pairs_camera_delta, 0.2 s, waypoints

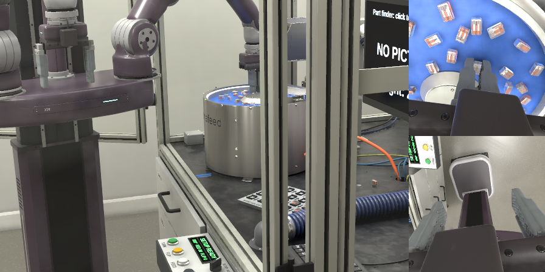R -303 -125 1508, 3 96 27, -88 16 -46, 94. L 167 -149 2209, 4 96 26, 92 -14 38, 10. Base. Camera 673, -4 -96 -27

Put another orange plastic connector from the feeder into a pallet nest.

R: rotation rx=+0.0 ry=+0.0 rz=+0.0 | L: position x=+0 y=+0 z=+0 rotation rx=+0.0 ry=+0.0 rz=-0.1 grip=-2 | base forward=+0 left=+0 turn_left=+0.0
